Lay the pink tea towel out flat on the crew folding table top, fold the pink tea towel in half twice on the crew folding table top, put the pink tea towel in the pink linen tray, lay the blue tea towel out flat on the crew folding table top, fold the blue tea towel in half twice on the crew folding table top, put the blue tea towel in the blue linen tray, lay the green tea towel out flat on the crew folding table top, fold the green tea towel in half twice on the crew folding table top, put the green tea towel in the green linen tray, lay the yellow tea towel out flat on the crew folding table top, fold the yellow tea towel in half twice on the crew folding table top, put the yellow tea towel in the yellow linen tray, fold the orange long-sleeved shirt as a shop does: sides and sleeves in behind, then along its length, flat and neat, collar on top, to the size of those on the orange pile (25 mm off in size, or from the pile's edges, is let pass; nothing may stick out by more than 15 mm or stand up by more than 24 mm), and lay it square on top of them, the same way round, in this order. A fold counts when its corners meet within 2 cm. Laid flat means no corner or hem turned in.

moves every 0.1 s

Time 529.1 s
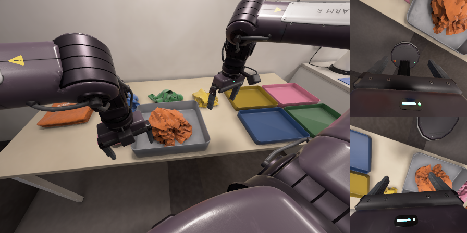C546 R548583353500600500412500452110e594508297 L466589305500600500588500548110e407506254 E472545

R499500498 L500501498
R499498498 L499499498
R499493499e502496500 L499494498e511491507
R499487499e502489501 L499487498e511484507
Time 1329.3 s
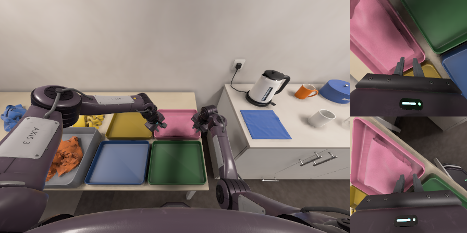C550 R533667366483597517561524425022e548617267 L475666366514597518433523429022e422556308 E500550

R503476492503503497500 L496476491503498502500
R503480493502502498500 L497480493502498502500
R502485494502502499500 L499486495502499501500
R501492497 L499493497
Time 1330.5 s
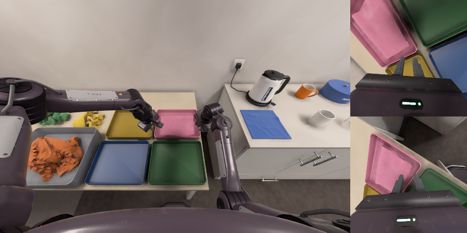C550 R535653362487595529551531420027e548621258 L467652358510596526443527423022e408547302 E500550

R505480492508511502500 L470478477502487498507
R506480493508512502500 L470478477502487498500
R507480493508511503504 L471478477502487498500
R507479493508511503500 L472478477502487499500e474491474
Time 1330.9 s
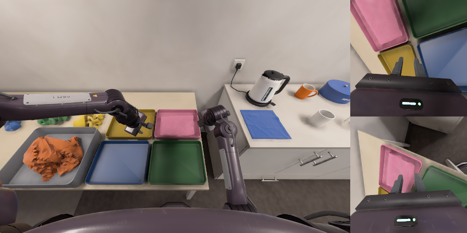C550 R538645359490590542536543417031e552623251 L454643349507595531460532414029e393543291 E500550

R507479492508511502500 L473478477502487499504e476491473
R507479492508511502500 L474478476502487499500e477494472
R508479493509511503505 L474478475502487498500
R508481492508511502500 L474479475502487498500
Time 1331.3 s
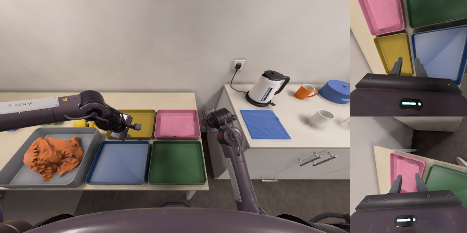C550 R540637357495585553522553418036e561624244 L443635340503594535476535409033e381541277 E500550

R507483492507510502500 L476481477501488499500
R506487495505507502500 L482486483501492500500
R504492497503504501500 L490492490501495500505
L496496496
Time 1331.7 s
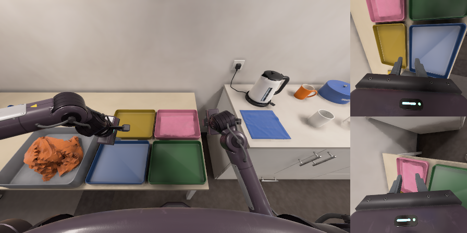C550 R543630355500579561510561421036e571623243 L434627332500592538491538408033e375542266 E500550

R501499499
hold
R501499498 L501499498500500500497
L501499498
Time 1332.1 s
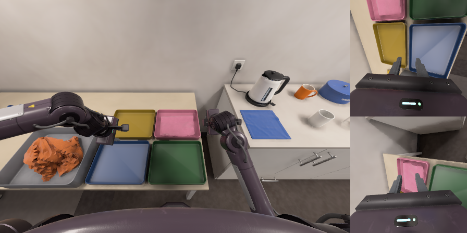C550 R543630354500579561509561421036e571623242 L433627331499593538492538408038e375542265 E500550

hold
hold
hold
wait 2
B498504500
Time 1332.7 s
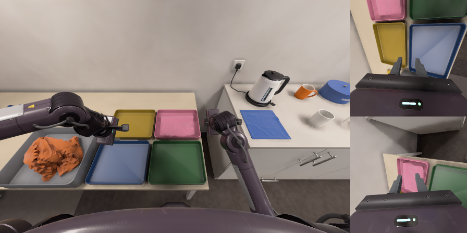C550 R543630354500579561510561421036e571623242 L433627332499593538492538408035e375542265 E500550

B496512500
B493520500
B490528500
B487535500
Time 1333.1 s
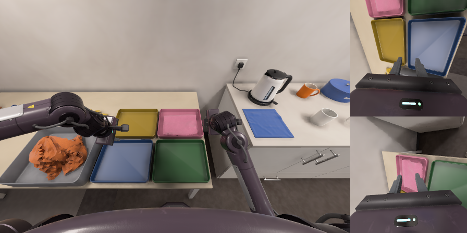C550 R542630354500579561509561421036e570623241 L433627331499593538492538408035e374542264 E500550

B484541500
R499499499 B482547500
B481552500
B480556500
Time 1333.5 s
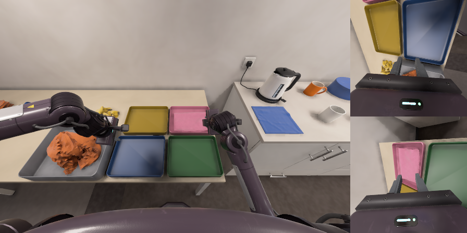C550 R543630354500579561509561421036e567623241 L433627331499593538492538408035e371542264 E500550

B479558501
B478559501
B477560500
B478559500
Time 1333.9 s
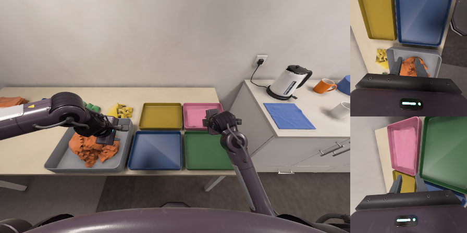C550 R543630354500579561510561421036e571623242 L433627331499593538492538408035e375542265 E500550

B479557500
B480555500
B481551500
B483545500
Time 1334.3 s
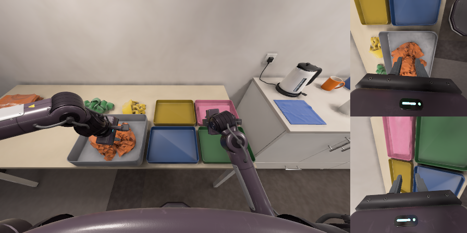C550 R543630354500579561510561421036e572623242 L434627332500593538492538408035e376542266 E500550

B485539500
B488533500
B491526500
B494518500
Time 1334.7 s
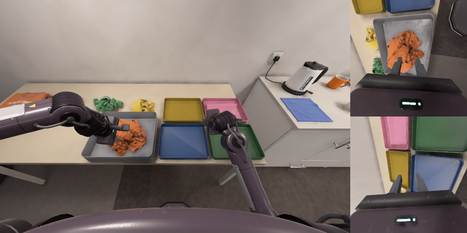C550 R544630355500579561510561421036e572623243 L434627332500592538492538408035e376542266 E500550

B496510500
hold
B501503500
B502507500
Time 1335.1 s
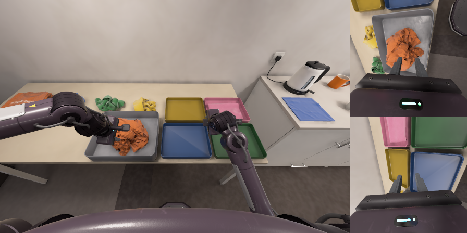C550 R543630355500579561509561421036e571623242 L434627332499593538492538408035e375542266 E500550

B503513500
B503518500
B504522500
B505526499
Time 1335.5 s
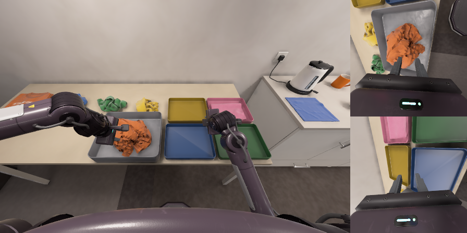C550 R543630354500579561509561421036e571623242 L433627332499593538492538408035e375542265 E500550

B506530499
B507534499
B508537499
B508541499
